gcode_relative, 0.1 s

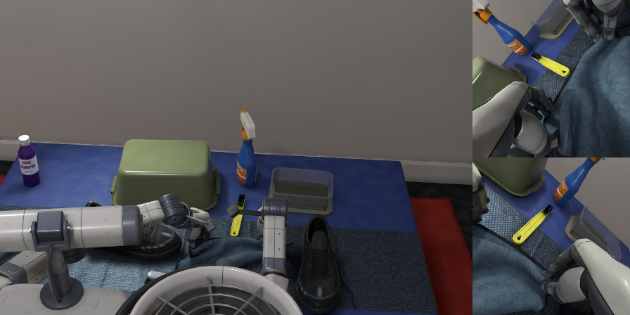R 551 -379 34, 0 0 -100, 100 3 0, 0, tips 15 37 125, 22 53 126, 4 51 126, -13 47 122, -27 49 109. L 545 -201 16, 2 -1 -100, -91 42 -2, 32, tips 15 -26 123, 21 -73 125, 4 -72 125, -12 -72 122, -28 -73 109. Camera -822 -350 1277, 82 3 -58, 6 -100 2

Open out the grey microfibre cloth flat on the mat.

T1 G91 G1 X-0.9 Y-0.4 Z0.5
T2 G91 G1 X0.0 Y0.0 Z0.0 A0.0 B0.0 C0.0 S35.7
